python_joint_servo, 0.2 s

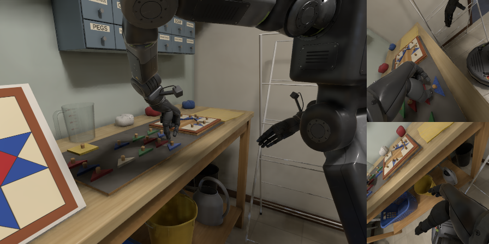R joints -16 26 -28 118 43 -46 57, 254 -8 -9, -21 87 -45, 91 0 -42, 96, tips 15 -12 123, 21 106 124, 4 106 125, -13 107 122, -28 104 102. L joints 23 94 -58 107 126 -33 -72, 307 405 58, 0 0 -100, -56 83 0, 10, tips 15 -29 124, 15 -65 125, 6 -43 74, -9 -40 66, -21 -39 59. Torso joints 396. Base. Camera -390 665 305, 88 -39 -26, -41 -91 -1
right.servo_j([-0.278, 0.446, -0.491, 2.055, 0.745, -0.794, 0.999])
right.gripper.move(0.096)
right.move_thumb(0.015, -0.012, 0.123)
right.move_index(0.021, 0.106, 0.124)
right.move_middle(0.004, 0.106, 0.125)
right.move_ring(-0.013, 0.107, 0.122)
right.move_little(-0.028, 0.104, 0.102)
left.servo_j([0.403, 1.639, -1.018, 1.867, 2.206, -0.574, -1.255])
left.gripper.move(0.010)
left.move_thumb(0.015, -0.029, 0.124)
left.move_index(0.015, -0.065, 0.125)
left.move_middle(0.006, -0.043, 0.074)
left.move_ring(-0.009, -0.040, 0.066)
left.move_little(-0.021, -0.039, 0.059)
torso.move(0.396)
base.move(0.000, 0.000, 0.000)

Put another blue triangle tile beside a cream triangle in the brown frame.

left.servo_j([0.392, 1.613, -1.029, 1.848, 2.199, -0.558, -1.270])
left.move_little(-0.021, -0.040, 0.059)
